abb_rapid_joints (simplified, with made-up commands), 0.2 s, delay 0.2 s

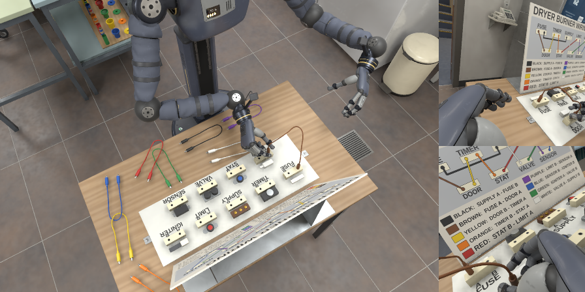R joints 33 28 -77 104 -31 -76 156, 548 -54 56, 70 49 -51, 61 -79 8, 9, tips 16 29 125, 15 64 126, 7 44 74, -10 40 66, -22 39 60. L joints 17 32 2 88 88 -74 -1, 539 236 140, -15 -79 -59, -96 25 -9, 96, tips 15 12 123, 21 -106 124, 4 -106 125, -13 -107 122, -28 -104 102. Torso joints 764. Camera 941 -442 1131, -42 20 -89, 51 86 -4
T_ROB_R: MoveAbsJ [32.6,27.9,-77.0,104.1,-31.2,-76.5,156.0], v10, fine, tool0;
T_ROB_R: g_MoveTo 9.4;
T_ROB_R: Set_thumb [15.6,29.4,124.8];
T_ROB_R: Set_index [15.5,64.1,125.6];
T_ROB_R: Set_middle [6.6,43.5,73.9];
T_ROB_R: Set_ring [-9.8,40.2,65.9];
T_ROB_R: Set_little [-21.5,38.8,59.5];
T_ROB_L: MoveAbsJ [16.8,31.6,2.3,88.3,88.0,-73.8,-0.5], v10, fine, tool0;
T_ROB_L: g_MoveTo 96.0;
T_ROB_L: Set_thumb [15.0,12.0,123.1];
T_ROB_L: Set_index [21.1,-105.7,124.2];
T_ROB_L: Set_middle [4.0,-106.2,125.3];
T_ROB_L: Set_ring [-12.5,-106.9,121.5];
T_ROB_L: Set_little [-28.1,-104.4,102.2];
Set_torso [764.4];

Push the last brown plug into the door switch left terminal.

T_ROB_R: MoveAbsJ [31.5,29.1,-77.1,105.3,-32.1,-76.6,156.5], v30, fine, tool0;
T_ROB_R: Set_thumb [15.6,29.2,124.2];
T_ROB_R: Set_index [15.4,63.9,125.6];
T_ROB_R: Set_middle [6.5,43.6,74.0];
T_ROB_R: Set_ring [-9.8,40.2,65.7];
T_ROB_R: Set_little [-21.4,38.7,59.5];
T_ROB_L: MoveAbsJ [16.8,31.6,2.3,88.2,88.1,-73.8,-0.6], v10, fine, tool0;
